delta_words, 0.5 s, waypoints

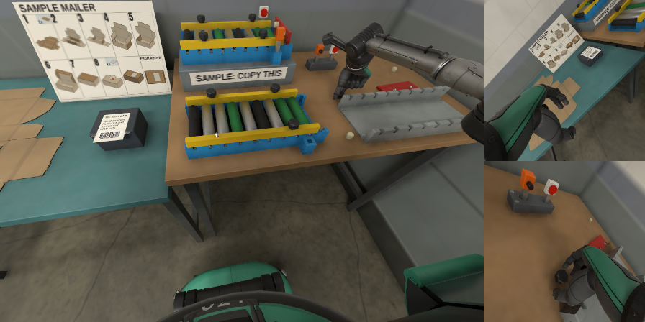R 380 371 586, -1 100 0, 73 1 68, 30, tips 15 16 125, 15 77 126, 7 44 74, -10 40 66, -21 39 60. L -586 181 22, 0 100 1, -2 1 -100, 46, tips 15 -16 124, 24 -78 126, 7 -77 125, -10 -40 66, -22 -39 59. Base. Head -10 45. Camera 1243, 2 81 58, 100 -3 0

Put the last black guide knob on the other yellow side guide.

R down 1 close 11t500507500i500493500m500500500r500500501l500501500 L right 0 close 1t500499500i500500500m500500500r500500500l500500499 B500500500 E499500
